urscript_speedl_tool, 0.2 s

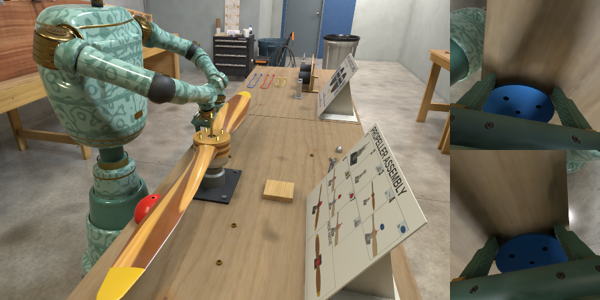R -61 558 1234, 6 98 19, -95 0 31, 87. L -35 556 1338, -3 98 -20, 99 0 -17, 87. Base. Camera 1433, 0 44 90, 100 0 0

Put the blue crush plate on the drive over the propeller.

speedl(in_tool([0.001, 0.015, -0.021, 0.00, 0.00, 0.00]), a=5) # right
rq_move(53) # right
speedl(in_tool([-0.003, -0.016, -0.017, 0.00, 0.00, 0.00]), a=5) # left
rq_move(53) # left
set_base([0.000, 0.000, 0.00])
